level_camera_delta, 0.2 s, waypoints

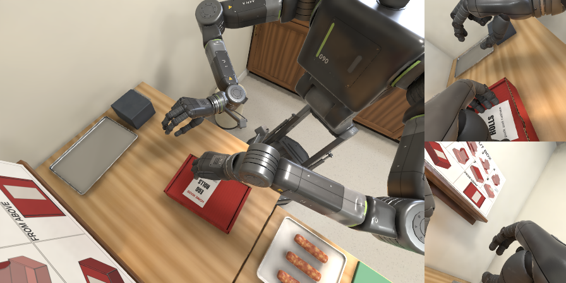R -121 495 307, -76 47 -45, -41 -88 -24, 35, tips 15 22 124, 24 72 125, 6 72 125, -10 40 66, -21 39 59. L 1 567 205, -1 100 0, 91 1 -41, 58, tips 14 -10 124, 22 -83 126, 4 -84 125, -12 -83 122, -27 -85 109. Base. Camera 1539, -1 88 48, 100 1 0

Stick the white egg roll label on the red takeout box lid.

R502499499501501500534t500482500i500516500m500516500r500500499l500501499 L584451448503483509512t501505500i499493499m500494500r500494500l500496500 B500500500
